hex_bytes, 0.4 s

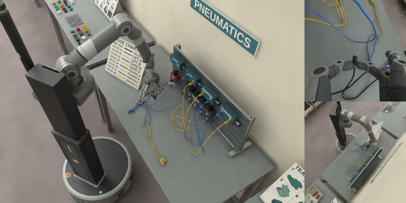R -20 1438 1258, 13 79 -60, -94 -10 -33, 6, tips 0 -17 158, 30 96 176, 0 12 161, -30 95 176. Base. Camera 1515, -2 76 64, 100 2 0

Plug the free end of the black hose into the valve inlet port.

77775A782ADF95827CFFF8008437CF8008008008007A77A7800800800800800800
